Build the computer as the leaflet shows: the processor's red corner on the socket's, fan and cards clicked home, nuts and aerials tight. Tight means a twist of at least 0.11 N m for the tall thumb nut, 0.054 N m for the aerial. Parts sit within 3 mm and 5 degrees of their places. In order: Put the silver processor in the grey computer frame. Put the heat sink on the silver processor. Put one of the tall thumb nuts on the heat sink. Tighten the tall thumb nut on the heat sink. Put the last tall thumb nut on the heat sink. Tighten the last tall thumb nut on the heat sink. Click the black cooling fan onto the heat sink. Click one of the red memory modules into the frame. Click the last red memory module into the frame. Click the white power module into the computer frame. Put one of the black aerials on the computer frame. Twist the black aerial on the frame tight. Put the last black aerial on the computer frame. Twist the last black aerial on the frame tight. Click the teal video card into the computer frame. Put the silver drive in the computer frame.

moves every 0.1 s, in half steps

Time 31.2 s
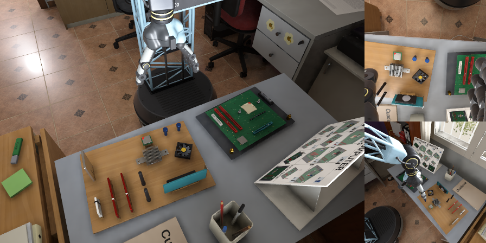C552 R484630403500600500589500545152t500408676i530590678m500590678r470590678e470489493

hold
R508500502
R518502506
R540506513500498500500
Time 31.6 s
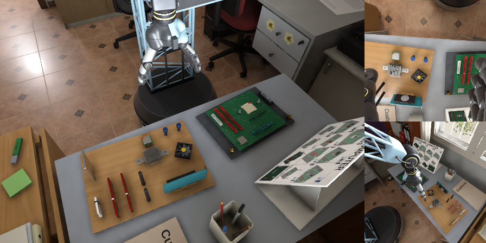C552 R485630403500600500589500545152t500408676i530590678m500590678r470590678e471489493

R561510521
R579514524500498500500
R589516526500498500500
R593516526500496500500
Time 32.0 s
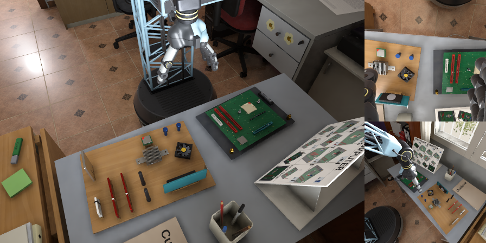C552 R502633408500600500588500547152t500408676i530590678m500590678r470590678e476488493

R593516524
R593516522
R591516522500498498500
R589514526500496500500
